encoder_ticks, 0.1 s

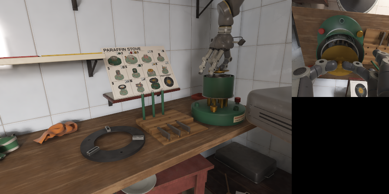R joints 3 11 2 114 -12 58 -131, 549 2 256, 11 4 -99, -38 93 0, 11, tips 0 -20 157, 30 95 176, 0 14 159, -30 94 176. Torso joints 805. Base. Camera -228 487 355, 96 -12 -25, -14 -99 -6
2083,2176,2069,3340,1908,2702,562,11,0,-20,157,30,95,176,0,14,159,-30,94,176,805,0,0,2048

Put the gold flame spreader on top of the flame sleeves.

2082,2177,2069,3341,1908,2700,563,0,0,-16,155,30,95,176,0,7,156,-30,94,176,805,0,0,2048
